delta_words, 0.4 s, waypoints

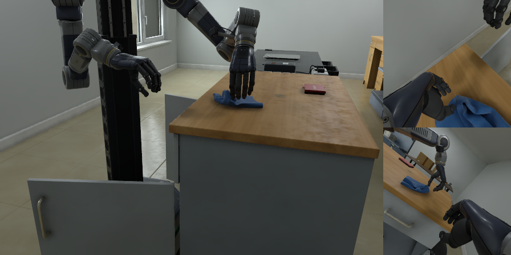R -122 235 963, 43 89 -14, 85 -45 -27, 26, tips 15 26 125, 21 68 126, 4 67 126, -12 68 121, -28 70 109. L 141 249 992, 2 100 10, 22 -10 97, 28, tips 15 -25 125, 21 -68 126, 4 -68 125, -13 -69 122, -28 -71 109. Camera 1151, 0 35 94, 100 -1 0

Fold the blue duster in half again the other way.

R right 0 close 1t500500500i500501500l500499500 L left 10 up 32 away 23 tipnear 1 ccw 6t500501500i500500500m500501500r499501500l500500500
